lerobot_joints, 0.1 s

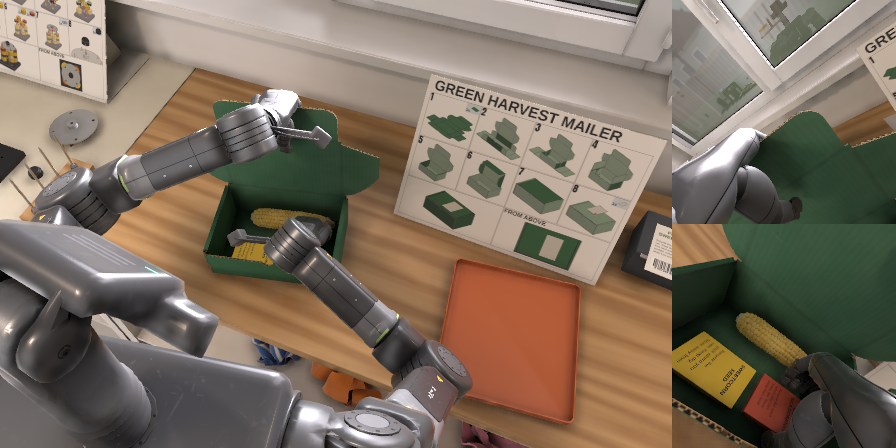R joints 39 16 -56 104 10 -89 55, 465 -21 778, -3 1 -100, 100 5 -3, 61, tips 15 8 124, 21 83 126, 4 85 125, -13 87 122, -28 89 109. L joints 74 14 -63 96 20 -94 64, 586 15 1000, 28 2 -96, -96 -5 -28, 42, tips 15 -18 124, 21 -75 126, 4 -75 125, -13 -75 121, -28 -81 109. Torso joints 268. Base. Camera -73 -234 1728, 55 14 -83, 21 -98 -3
{"right_j1.pos": 38.8, "right_j2.pos": 15.6, "right_j3.pos": -55.8, "right_j4.pos": 103.9, "right_j5.pos": 9.9, "right_j6.pos": -89.1, "right_j7.pos": 54.7, "right_grip.pos": 64, "right_thumb_x.pos": 15.4, "right_thumb_y.pos": 7.7, "right_thumb_z.pos": 124.0, "right_index_x.pos": 21.0, "right_index_y.pos": 82.8, "right_index_z.pos": 125.5, "right_middle_x.pos": 4.0, "right_middle_y.pos": 85.4, "right_middle_z.pos": 125.0, "right_ring_x.pos": -13.0, "right_ring_y.pos": 87.0, "right_ring_z.pos": 121.6, "right_little_x.pos": -27.8, "right_little_y.pos": 89.1, "right_little_z.pos": 108.9, "left_j1.pos": 73.5, "left_j2.pos": 14.0, "left_j3.pos": -62.6, "left_j4.pos": 96.3, "left_j5.pos": 20.2, "left_j6.pos": -93.8, "left_j7.pos": 63.8, "left_grip.pos": 44, "left_thumb_x.pos": 14.9, "left_thumb_y.pos": -18.2, "left_thumb_z.pos": 124.4, "left_index_x.pos": 20.9, "left_index_y.pos": -75.2, "left_index_z.pos": 125.6, "left_middle_x.pos": 4.1, "left_middle_y.pos": -75.0, "left_middle_z.pos": 125.4, "left_ring_x.pos": -12.5, "left_ring_y.pos": -75.5, "left_ring_z.pos": 121.5, "left_little_x.pos": -27.9, "left_little_y.pos": -81.3, "left_little_z.pos": 108.7, "t1.pos": 268.0, "forward.pos": 0.0, "left.pos": 0.0, "turn_left.pos": 0.0}

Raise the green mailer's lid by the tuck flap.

{"right_j1.pos": 38.6, "right_j2.pos": 15.5, "right_j3.pos": -55.8, "right_j4.pos": 102.9, "right_j5.pos": 10.8, "right_j6.pos": -89.2, "right_j7.pos": 54.4, "right_grip.pos": 65, "right_thumb_x.pos": 15.2, "right_thumb_y.pos": 7.4, "right_thumb_z.pos": 124.0, "right_index_x.pos": 21.0, "right_index_y.pos": 80.6, "right_index_z.pos": 125.6, "right_middle_x.pos": 3.0, "right_middle_y.pos": 89.9, "right_middle_z.pos": 127.0, "right_ring_x.pos": -13.0, "right_ring_y.pos": 87.6, "right_ring_z.pos": 121.6, "right_little_x.pos": -27.8, "right_little_y.pos": 89.6, "right_little_z.pos": 108.7, "left_j1.pos": 73.4, "left_j2.pos": 14.1, "left_j3.pos": -62.7, "left_j4.pos": 96.2, "left_j5.pos": 20.1, "left_j6.pos": -93.6, "left_j7.pos": 63.9, "left_grip.pos": 35, "left_thumb_x.pos": 14.9, "left_thumb_y.pos": -22.2, "left_thumb_z.pos": 124.4, "left_index_x.pos": 20.9, "left_index_y.pos": -69.3, "left_index_z.pos": 125.6, "left_middle_x.pos": 4.1, "left_middle_y.pos": -70.0, "left_middle_z.pos": 125.5, "left_ring_x.pos": -12.5, "left_ring_y.pos": -70.5, "left_ring_z.pos": 121.5, "left_little_x.pos": -27.9, "left_little_y.pos": -81.0, "left_little_z.pos": 108.8, "t1.pos": 267.5, "forward.pos": 0.1, "left.pos": 0.1, "turn_left.pos": 0.0}
